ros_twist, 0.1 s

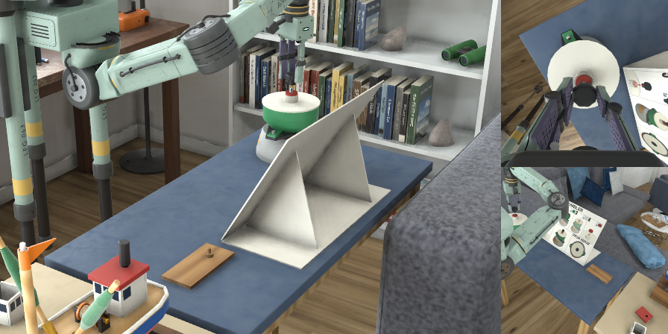R 561 349 215, 0 0 -100, 92 -39 0, 33. Base. Camera 1509 -1378 862, -48 77 -42, 85 53 1

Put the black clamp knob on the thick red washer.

twist: {linear: {x: -0.002, y: 0.005, z: -0.031}, angular: {x: 0.00, y: 0.00, z: 0.00}}
gripper: {position: 0.000}
cmd_vel: {linear: {x: 0.000, y: 0.000}, angular: {z: 0.00}}
